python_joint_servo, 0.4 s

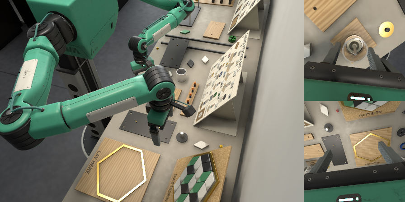R joints 96 63 -89 102 -86 96 -141, 572 -384 301, 0 0 -100, 0 -100 0, 110. L joints 60 23 -100 131 44 -86 60, 318 0 62, 14 -16 -98, -76 -65 0, 63. Torso joints 774. Base. Camera 764 -790 975, -31 57 -77, 92 37 -10
right.servo_j([1.669, 1.101, -1.549, 1.775, -1.507, 1.668, -2.463])
right.gripper.move(0.110)
left.servo_j([1.047, 0.405, -1.749, 2.284, 0.766, -1.501, 1.046])
left.gripper.move(0.063)
torso.move(0.774)
base.move(0.000, 0.000, 0.000)

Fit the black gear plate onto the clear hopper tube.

right.servo_j([1.655, 1.124, -1.552, 1.779, -1.516, 1.655, -2.457])
left.servo_j([1.059, 0.401, -1.732, 2.302, 0.791, -1.523, 1.053])
left.gripper.move(0.066)
